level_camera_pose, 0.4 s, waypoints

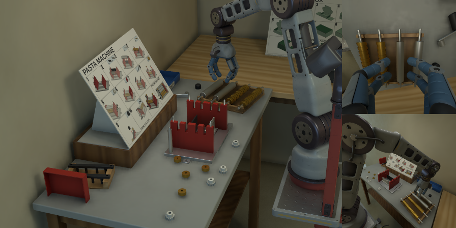R 170 875 1978, 0 100 0, -84 0 55, 36, tips 19 -26 146, 18 26 146, -18 26 146, -18 -26 147. Base. Camera 976, -2 46 89, 100 5 0
R542719745500600500416500555036t500500500i500500500m500500500r500500500 B500500500

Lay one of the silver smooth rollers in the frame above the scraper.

R544726750500600501417499556037t500501500
